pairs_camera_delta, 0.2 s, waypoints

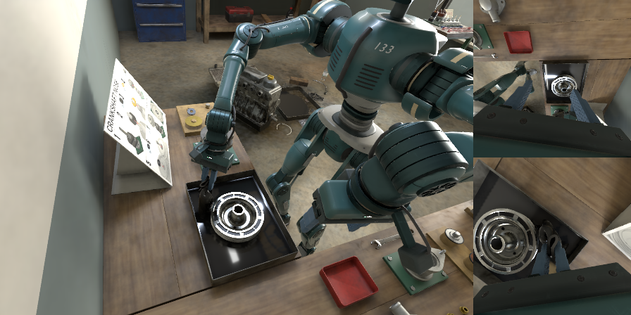R -89 83 771, -20 86 46, -93 -32 19, 12. L 159 115 430, -12 54 83, -99 -2 -13, 76. Base. Camera 699, 11 -71 -70

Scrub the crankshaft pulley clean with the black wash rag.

R: position x=+28 y=+45 z=-12 rotation rx=-11.6 ry=-4.0 rz=+2.5 grip=-4 | L: position x=-1 y=+0 z=+1 | base forward=+0 left=+0 turn_left=+0.0
